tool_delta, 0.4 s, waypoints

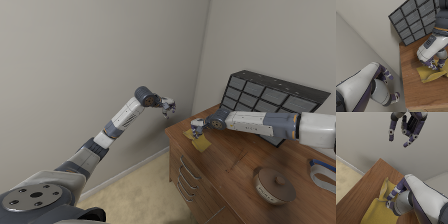R 158 511 439, 0 100 0, -52 0 86, 0, tips 14 29 124, 18 42 123, 7 45 63, -10 41 56, -22 41 51. L 14 412 510, 18 98 12, -64 20 -74, 24, tips 15 -20 125, 15 -74 125, 6 -43 74, -10 -40 66, -21 -39 59. Base. Camera 1456, 0 61 79, 100 0 0

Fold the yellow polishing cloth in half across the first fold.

R500500479t504535485i505475484m500500500r499502499l501499501 L500500500500500500501t500500500i499500500m500500499r500500500l500500500 B500500500
